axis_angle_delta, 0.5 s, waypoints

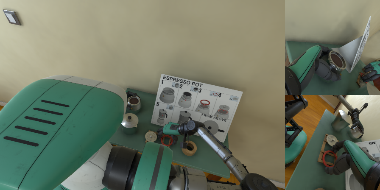R 368 -232 19, 0 0 -100, 20 98 0, 61, tips 16 7 125, 24 84 126, 7 83 125, -10 40 63, -21 39 57. L 533 11 45, -34 -90 -26, -94 35 -1, 78, tips 15 1 125, 21 -90 126, 4 -95 125, -12 -97 122, -28 -93 108. Base. Camera -124 -202 876, 66 16 -74, 29 -96 4

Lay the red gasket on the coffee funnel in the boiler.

right position: 0.1 0.1 1.9; rotation: 0.28 -0.12 -0.95 0.8; gripper: 4.6; thumb: -0.1 0.5 0.0; index: 0.0 -0.1 0.0; middle: 0.0 -0.3 -0.1; ring: 0.0 0.0 -0.2; little: 0.0 0.1 -0.3
left position: 0.0 0.0 -0.1; gripper: 6.3; thumb: -0.2 -2.5 0.0; index: 0.0 1.0 0.1; middle: 0.0 0.7 0.0; ring: 0.0 0.4 0.0; little: 0.0 0.0 0.0
